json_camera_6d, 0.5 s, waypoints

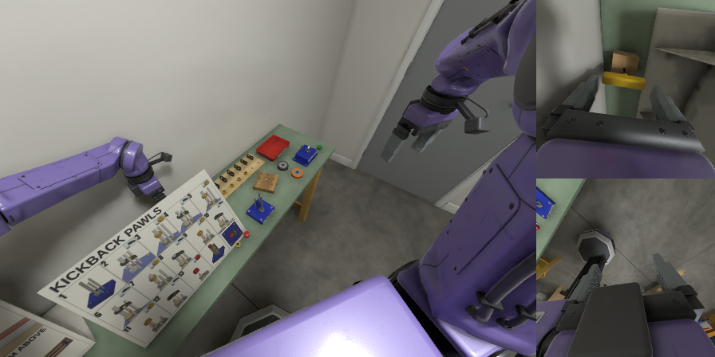R 347 -71 473, 0 65 76, 94 -26 22, 94. L -368 73 634, 0 65 76, 72 52 -45, 91. Base. Camera 687, 0 -65 -76
{"right": {"position": [0.347, -0.071, 0.473], "rotation": [-0.346, -0.716, 0.607, 0.938, -0.264, 0.224], "gripper": 0.094}, "left": {"position": [-0.368, 0.073, 0.634], "rotation": [0.690, -0.551, 0.469, 0.724, 0.523, -0.450], "gripper": 0.091}, "base": [0.000, 0.000, 0.000]}

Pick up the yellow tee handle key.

{"right": {"position": [0.347, -0.072, 0.474], "rotation": [-0.346, -0.716, 0.607, 0.938, -0.264, 0.224], "gripper": 0.094}, "left": {"position": [-0.370, 0.095, 0.663], "rotation": [0.690, -0.552, 0.469, 0.724, 0.524, -0.449], "gripper": 0.091}, "base": [0.000, 0.000, 0.000]}
